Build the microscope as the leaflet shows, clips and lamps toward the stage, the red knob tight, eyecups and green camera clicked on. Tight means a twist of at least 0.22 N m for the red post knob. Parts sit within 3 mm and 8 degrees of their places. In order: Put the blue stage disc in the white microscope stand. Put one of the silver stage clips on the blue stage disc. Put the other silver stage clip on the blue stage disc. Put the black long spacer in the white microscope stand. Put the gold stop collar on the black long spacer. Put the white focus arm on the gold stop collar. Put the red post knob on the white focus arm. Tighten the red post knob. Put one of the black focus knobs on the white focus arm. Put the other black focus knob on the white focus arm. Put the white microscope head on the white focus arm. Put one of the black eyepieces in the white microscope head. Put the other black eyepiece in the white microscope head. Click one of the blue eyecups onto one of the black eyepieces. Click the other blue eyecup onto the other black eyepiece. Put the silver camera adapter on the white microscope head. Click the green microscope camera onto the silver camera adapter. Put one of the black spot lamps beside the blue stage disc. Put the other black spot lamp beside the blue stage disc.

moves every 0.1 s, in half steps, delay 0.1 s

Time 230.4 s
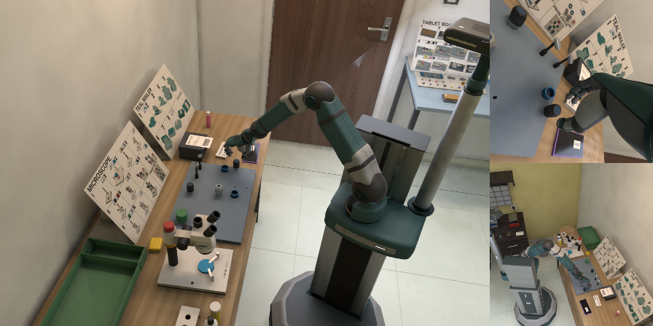C541 R503804606512597523410501543044t515517624i524577626m506576626e567686543

hold
hold
R499522499
R499544499
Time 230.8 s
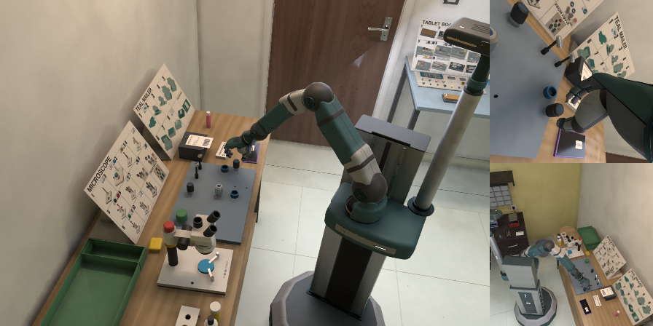C541 R503805606511597523410500543044t515517624i524577626m506576626e567687543

R500544500
R500530500
R500516500
hold
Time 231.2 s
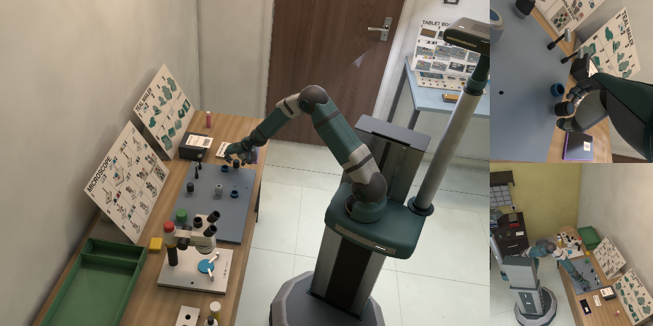C541 R503814606512597523410501543044t515517624i524577626m506576626e564692546

hold
hold
Rt500505501i500494500m500494500
hold
Rt500505500i500494500m500494500
